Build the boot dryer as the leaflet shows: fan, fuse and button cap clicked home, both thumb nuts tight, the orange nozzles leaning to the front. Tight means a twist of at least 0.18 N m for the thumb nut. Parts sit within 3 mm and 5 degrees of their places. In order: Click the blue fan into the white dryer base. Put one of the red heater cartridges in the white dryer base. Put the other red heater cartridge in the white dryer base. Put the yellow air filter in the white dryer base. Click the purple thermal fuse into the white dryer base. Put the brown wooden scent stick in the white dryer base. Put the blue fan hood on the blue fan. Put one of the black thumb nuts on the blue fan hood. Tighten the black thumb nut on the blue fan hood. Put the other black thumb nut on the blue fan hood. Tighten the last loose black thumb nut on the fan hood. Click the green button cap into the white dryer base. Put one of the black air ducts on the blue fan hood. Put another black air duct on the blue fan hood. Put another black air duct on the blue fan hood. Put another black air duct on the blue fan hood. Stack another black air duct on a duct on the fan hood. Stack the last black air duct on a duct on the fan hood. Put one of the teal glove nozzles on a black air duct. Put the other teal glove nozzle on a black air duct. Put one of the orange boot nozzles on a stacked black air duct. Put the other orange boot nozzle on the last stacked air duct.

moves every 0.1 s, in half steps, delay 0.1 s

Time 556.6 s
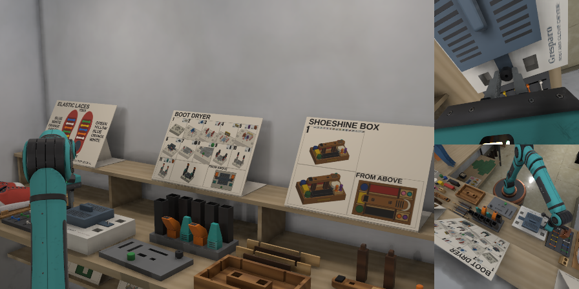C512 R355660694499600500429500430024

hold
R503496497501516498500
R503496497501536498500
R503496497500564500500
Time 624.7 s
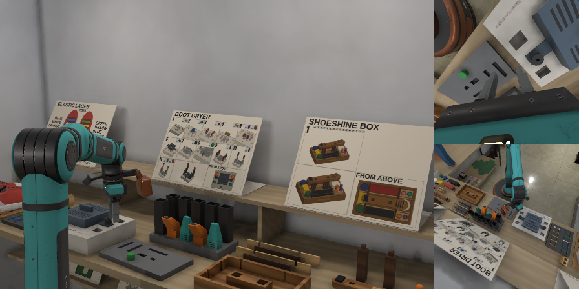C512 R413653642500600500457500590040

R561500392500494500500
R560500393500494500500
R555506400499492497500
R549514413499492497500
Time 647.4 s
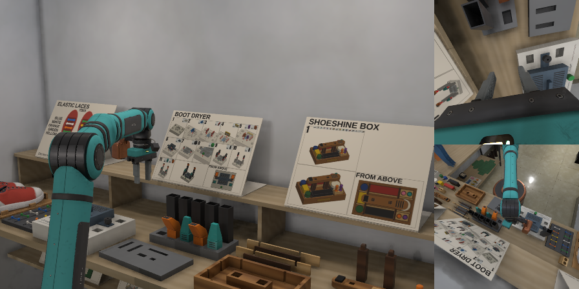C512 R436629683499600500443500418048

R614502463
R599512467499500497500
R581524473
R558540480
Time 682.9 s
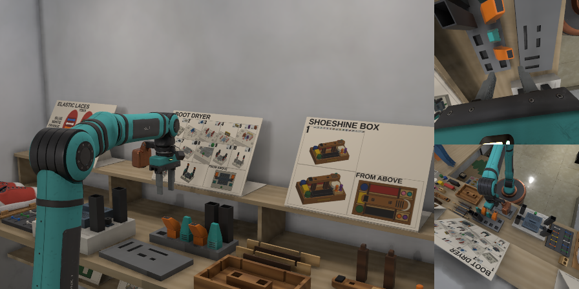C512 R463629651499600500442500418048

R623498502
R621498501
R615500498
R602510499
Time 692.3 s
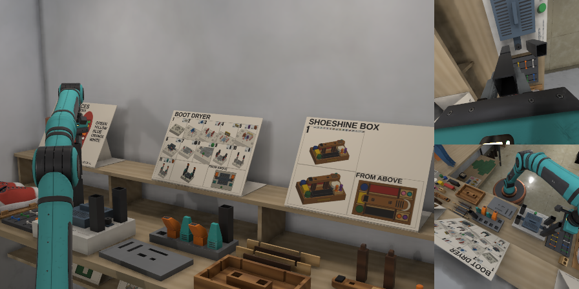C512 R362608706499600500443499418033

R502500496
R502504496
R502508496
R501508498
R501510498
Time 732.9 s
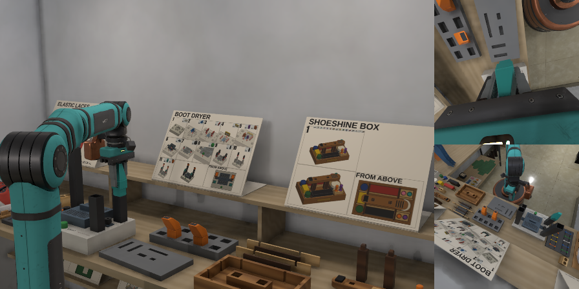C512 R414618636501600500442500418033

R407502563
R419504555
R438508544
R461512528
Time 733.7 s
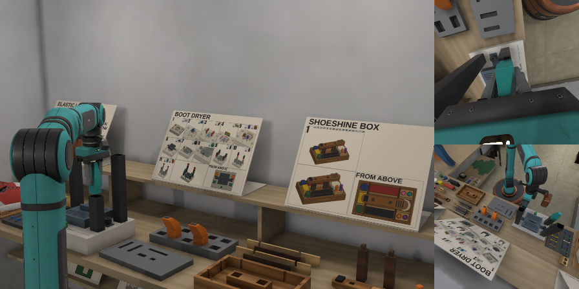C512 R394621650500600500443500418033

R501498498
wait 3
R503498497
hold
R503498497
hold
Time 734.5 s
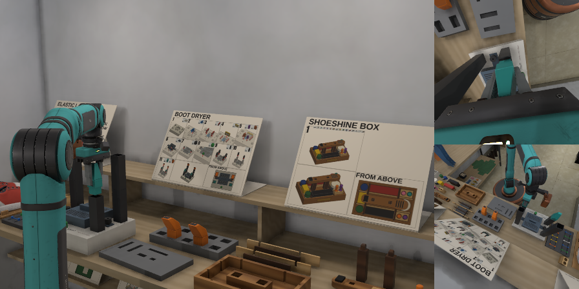C512 R395621650500600500443500418033

hold
R501500498
R503504499
R503508497
R503510497
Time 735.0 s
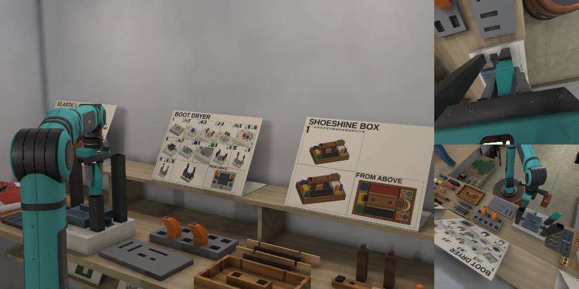C512 R395623650500600500443500418033

R502510496
R501510498
R501512498
R501510498
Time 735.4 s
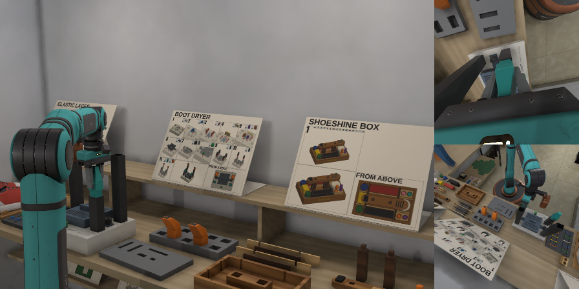C512 R395625650500600500443500418033

R501506498
hold
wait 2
R501502498
R501506498
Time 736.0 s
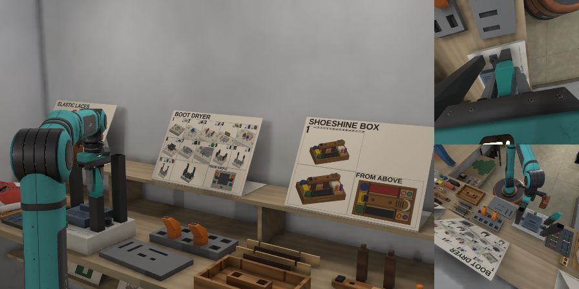C512 R395626650500600500443500418033

R501508498
R499508497
R500510496
R500510496
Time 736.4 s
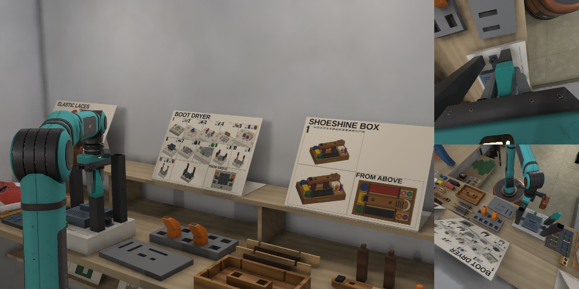C512 R395628650500600500443500418033

R501510498
R501508498
hold
hold
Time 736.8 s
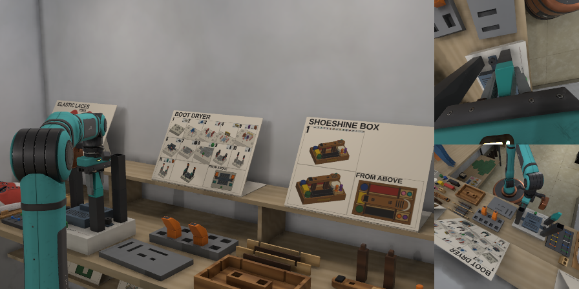C512 R395630650500600500443500418033

R501502498500500500515
hold
hold
R501498498
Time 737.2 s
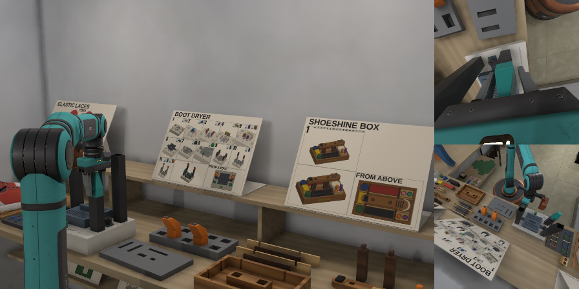C512 R395630650500600500443500418048

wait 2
R501488498
R502476496
R502456496
R502436496
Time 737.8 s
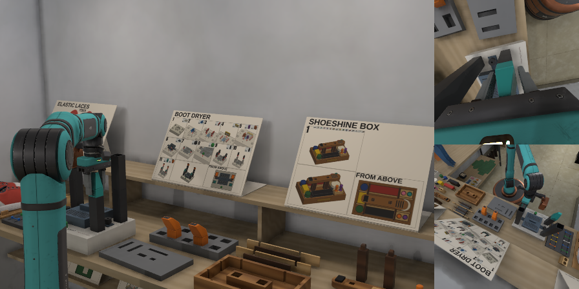C512 R395628650500600500443500418048

R501412498
R503398499500502500507
R515406500502510501500
R530426501502520501500
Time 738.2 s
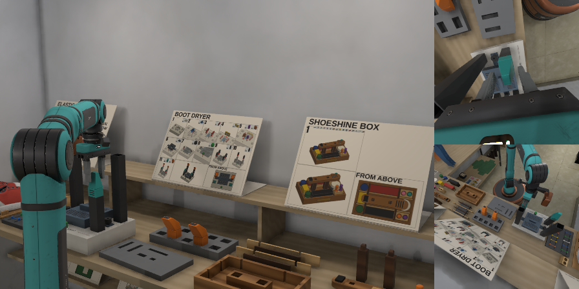C512 R396611650500600500441500419055

R548458500504532502500
R559480501506540501500
R565494502506544501500
R565498502506544501500
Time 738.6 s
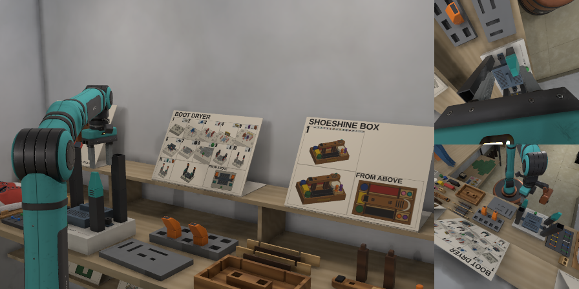C512 R405606650499600503425502434055

R565498502506544501500
R565498502507544499500
R564496499507544499500
R566498500506544501500
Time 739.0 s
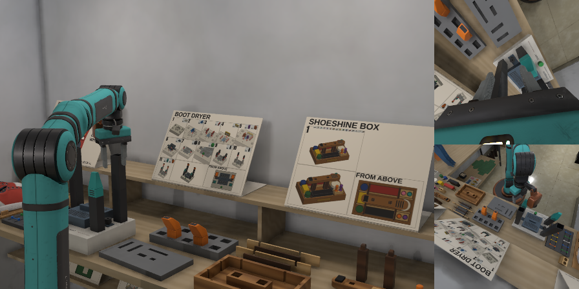C512 R415606651500600507411503454055

R565498502506544501500
R567498502506544501500
R565498502507544499500
R565498502507542499500
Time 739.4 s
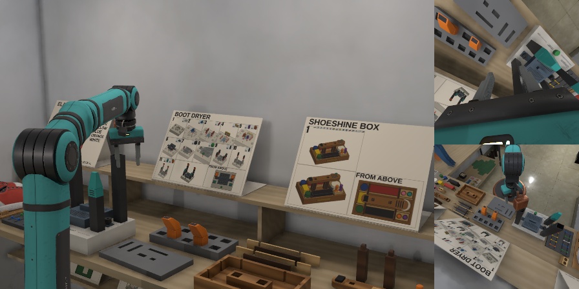C512 R427606652501599510402503480055

R565498502507542499500
R563500503506544501500
R561502502506544501500
R556506502506544501500
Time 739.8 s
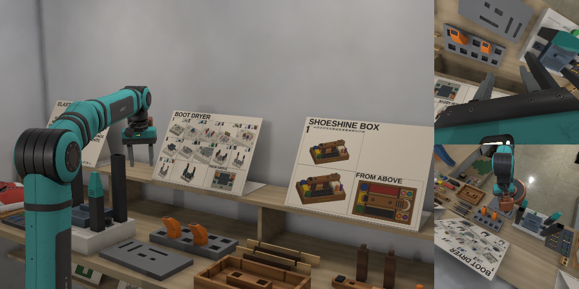C512 R439607652504599514401503510055

R553508500507544499500
R548512500507544499500
R545516499507544499500
R543520498506542501500
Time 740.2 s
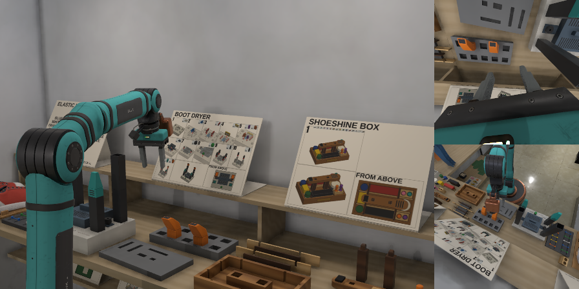C512 R448609653508598516407502537055

R538520500506540501500
R533522500504534500500
R533530500504524500500
R536540499
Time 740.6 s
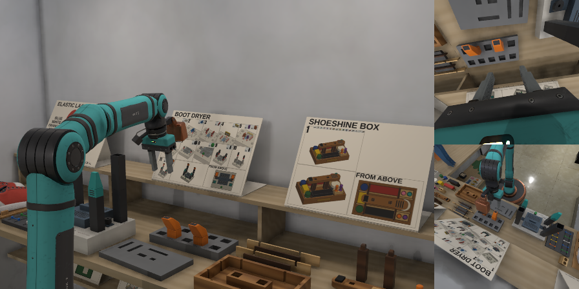C512 R454613653511598517416500555055

R533550500
R529556500
R521564498
R514564498
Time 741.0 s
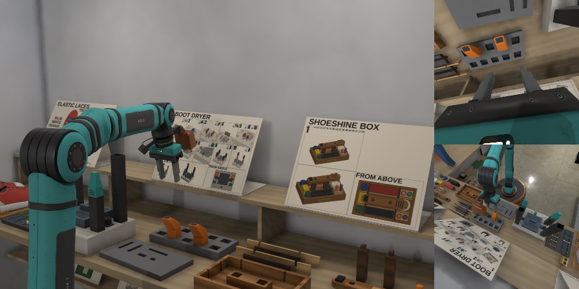C512 R460623653511598517418499557055

R508566497
R505566498
R501566498
R499566497
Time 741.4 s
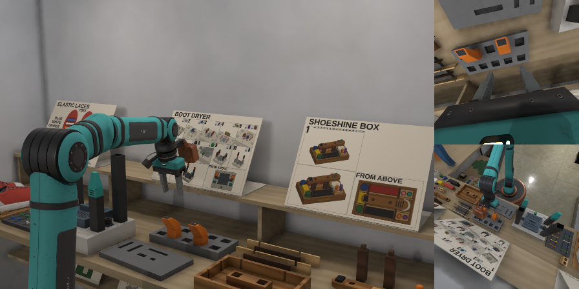C512 R462636653511598517418500557055

R498566499
R499568497
R499568497
R499568497
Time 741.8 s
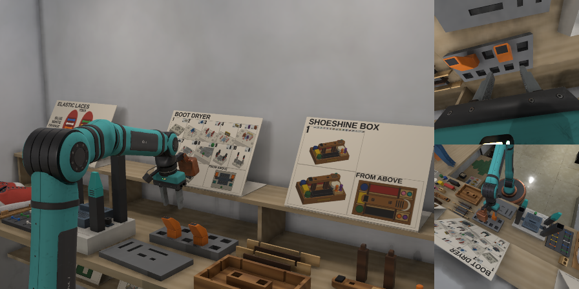C512 R462646653511598517418500557055

R499568497
R499566497
R499564497
R499560497
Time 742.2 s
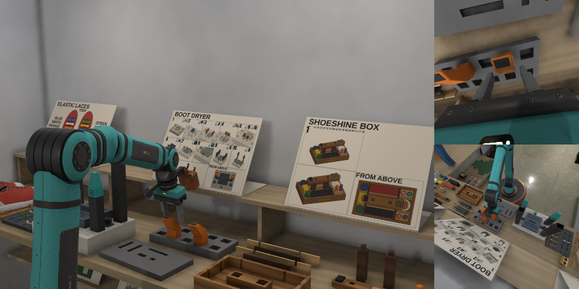C512 R462659653511598517418500557055

R498548499
R498534499
R498516499
R498506499
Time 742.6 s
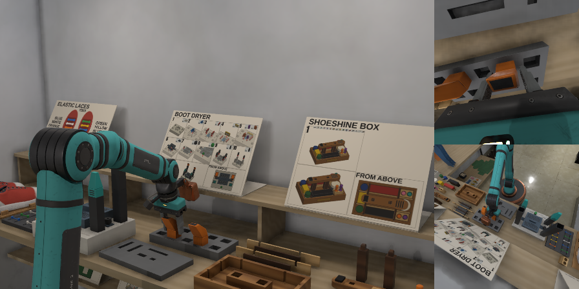C512 R461667653511598517418500557055

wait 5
R498498499
hold
hold
R499498497500500500460
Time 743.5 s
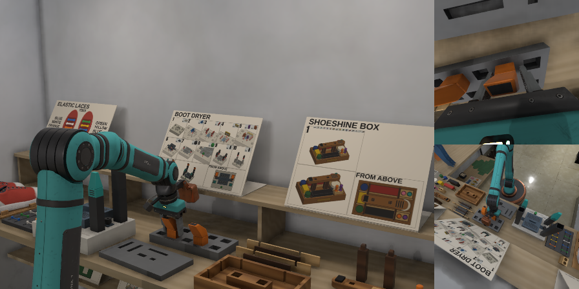C512 R461668653511598517418500557055

R499496497500500500460
R499496497500500500460
R498498499500500500490
R498498499500500500490
R498498499500500500490
hold
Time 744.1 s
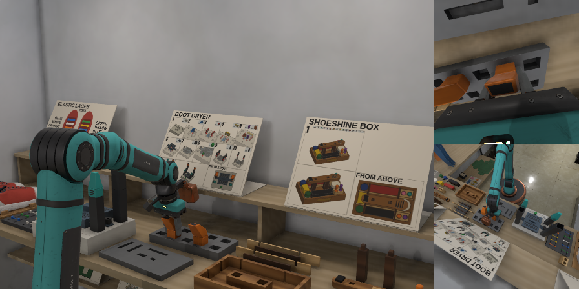C512 R461668653512598517418500557039

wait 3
R498488499
R498480499
R500468500
R500462500
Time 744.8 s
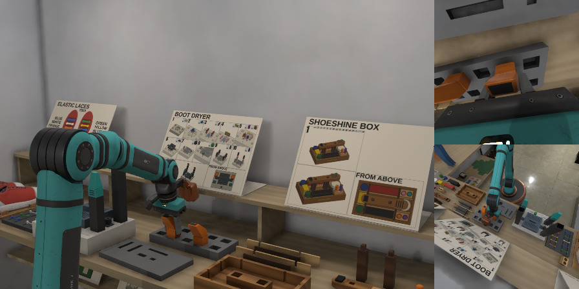C512 R461666653512598517418500557039

R500454500
R499448497
R499432497
R501416498
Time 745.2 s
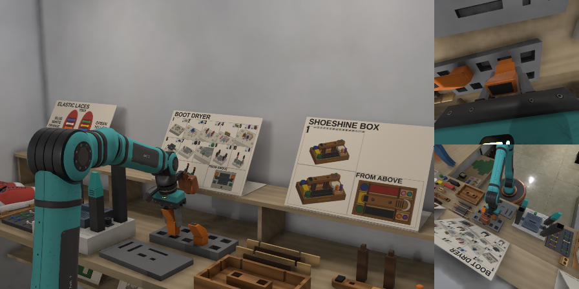C512 R461655653511598517418499557039

R500394500
R502380501
R500372500
R501370498
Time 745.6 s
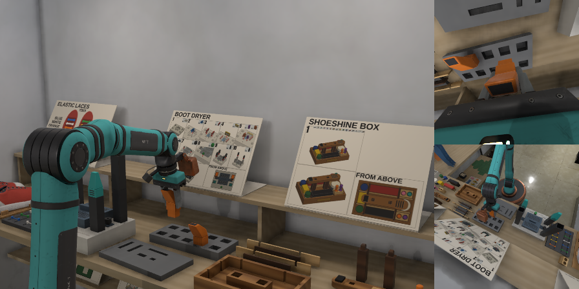C512 R461637654511598517418499557039

R499370497
R498368499
R495368502
R489368506
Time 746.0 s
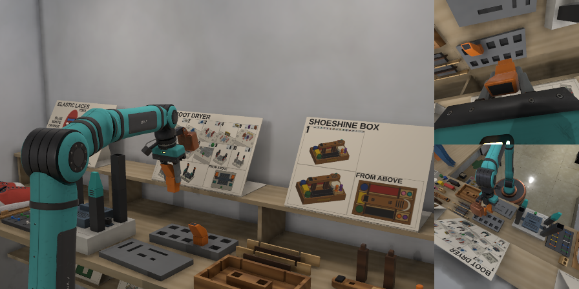C512 R461615654511598517418499557039

R475374511
R459380521
R437396532
R417414541
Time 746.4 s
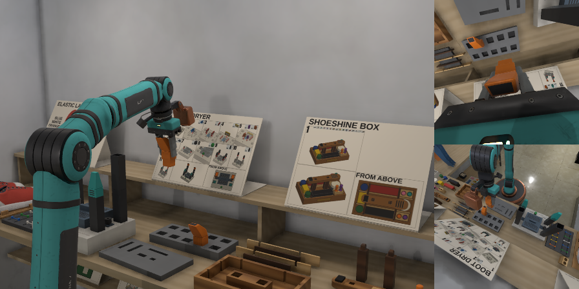C512 R455593657512598517418500557039

R400438549500500500500
R392458553
R386476555
R384490556500500500500
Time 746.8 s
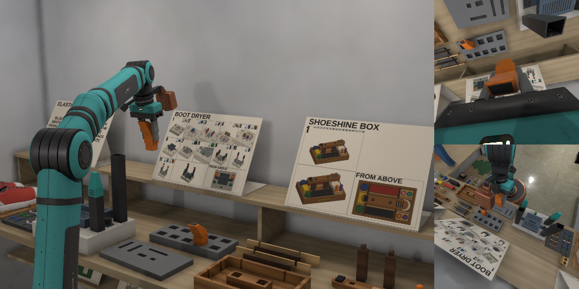C512 R437585666512598517418500557039

R384496556
R384498556
R385498557
R385498557
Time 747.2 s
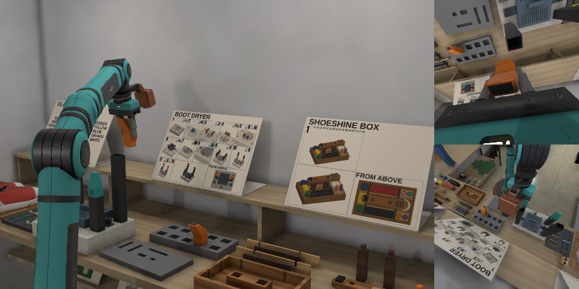C512 R414584678513598517418501557039

R385496559
R385496559
R387498558
R387500558
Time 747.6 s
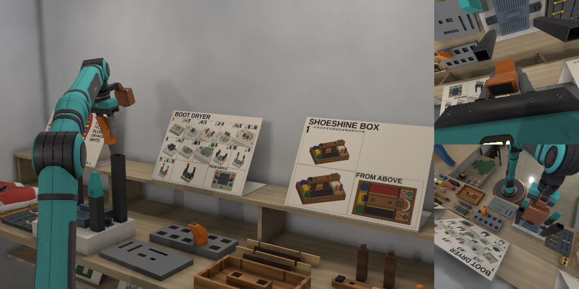C512 R394584689513598517418501557039

R387500558
R388500556
R391498555
R394500552
